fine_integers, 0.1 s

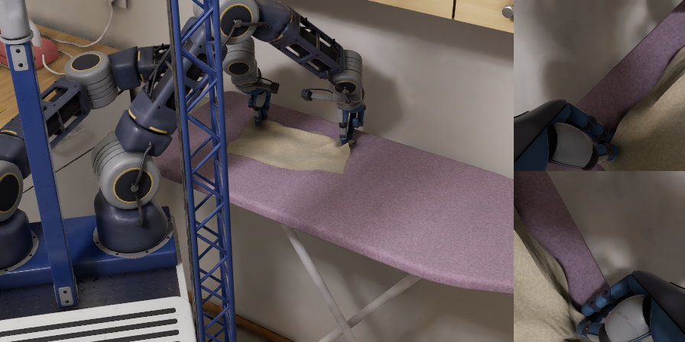R 396 -631 898, -12 7 -99, 86 -49 -13, 3, tips 13 24 104, 20 39 105, 5 39 105, -8 34 55. L 513 -454 899, -11 8 -99, -83 55 14, 0, tips 12 -31 105, 20 -41 105, 7 -43 107, -8 -33 53. Camera -1206 -165 1906, 82 -13 -55, -18 -98 -3
39649,-63120,89806,-26128,-15209,1021,277,1256,2372,10440,2004,3939,10467,484,3878,10489,-812,3411,5509,51252,-45431,89852,14572,-27081,-1960,0,1249,-3102,10506,2045,-4105,10523,728,-4299,10658,-817,-3350,5319

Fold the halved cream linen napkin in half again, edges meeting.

39635,-63152,90496,-25448,-14811,1648,0,1456,4472,9740,1704,3139,10067,384,3078,9989,-812,3411,5209,51336,-45439,90546,14297,-26597,-3059,0,1522,-5339,9606,1682,-3129,10099,384,-3103,9954,-817,-3349,5119
